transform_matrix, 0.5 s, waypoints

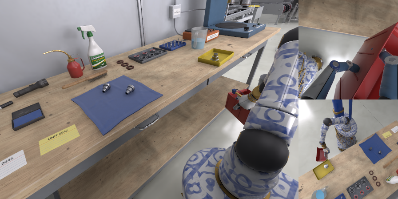R 271 -480 661, 46 -8 -88, -34 -94 -9, 85, tips 0 21 122, 52 42 145, -52 37 146. Camera 57 353 1306, 64 -49 -60, -65 -75 -8
matrix: 0.819 -0.342 0.460 0.271 -0.343 -0.936 -0.085 -0.480 0.460 -0.088 -0.884 0.661; gripper: 0.085; thumb: 0.000 0.021 0.122; index: 0.052 0.042 0.145; middle: -0.052 0.037 0.146

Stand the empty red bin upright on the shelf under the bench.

matrix: 0.822 -0.343 0.455 0.271 -0.343 -0.935 -0.086 -0.481 0.455 -0.085 -0.886 0.613; gripper: 0.084; thumb: 0.000 0.033 0.102; index: 0.051 0.028 0.147; middle: -0.052 0.030 0.147
